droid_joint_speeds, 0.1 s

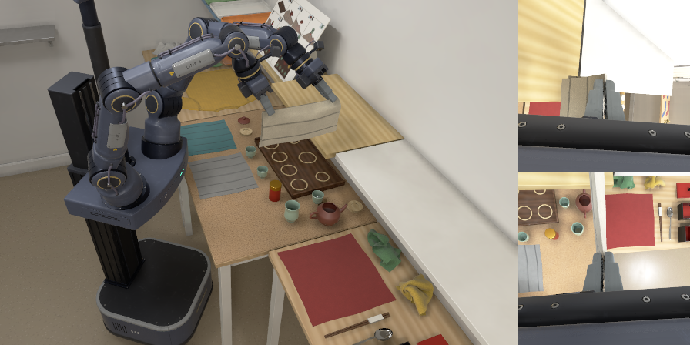R joints -31 26 6 57 -27 83 -6, 534 -51 1357, 43 12 -89, 57 -80 17, 2. L joints -22 34 0 53 -24 48 70, 694 78 1353, 76 -21 -61, 41 -58 71, 2. Torso joints 594. Base. Camera 756 -1039 1993, -18 74 -65, 96 27 3

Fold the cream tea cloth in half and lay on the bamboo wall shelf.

[0.01, 0.00, 0.00, 0.00, 0.00, 0.00, 0.00, 1.00, 0.00, 0.01, 0.00, -0.01, 0.00, 0.00, 0.00, 1.00, 0.000, 0.269, 0.139, 0.00]
